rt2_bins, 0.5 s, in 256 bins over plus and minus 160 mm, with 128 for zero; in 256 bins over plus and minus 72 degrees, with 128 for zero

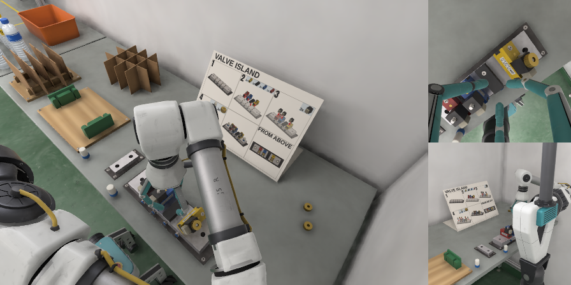R 293 -269 115, -1 2 -100, -93 -36 0, 40, tips 0 -30 199, 20 8 200, -25 14 200. Base. Camera 134 -532 696, 51 42 -75, 65 -76 2

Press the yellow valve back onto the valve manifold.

0 128 128 128 128 128 128 185 128 123 128 128 128 128 128 128 128 128 128 128
